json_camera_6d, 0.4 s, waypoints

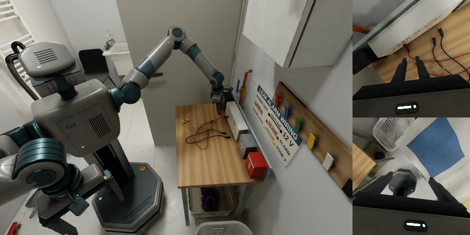R -225 275 472, 8 75 66, -76 48 -45, 128. L 304 -44 1136, 26 71 66, -37 70 -61, 32. Base. Camera 848, -8 -75 -66
{"right": {"position": [-0.225, 0.275, 0.472], "rotation": [0.647, 0.466, -0.603, -0.758, 0.476, -0.445], "gripper": 0.128}, "left": {"position": [0.304, -0.044, 1.136], "rotation": [0.891, 0.091, -0.444, -0.373, 0.702, -0.606], "gripper": 0.032}, "base": [0.000, 0.000, 0.000]}

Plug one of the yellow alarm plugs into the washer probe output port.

{"right": {"position": [-0.226, 0.275, 0.472], "rotation": [0.647, 0.465, -0.604, -0.758, 0.477, -0.445], "gripper": 0.128}, "left": {"position": [0.270, -0.047, 1.131], "rotation": [0.633, 0.451, -0.629, -0.745, 0.574, -0.338], "gripper": 0.032}, "base": [0.000, 0.000, 0.000]}
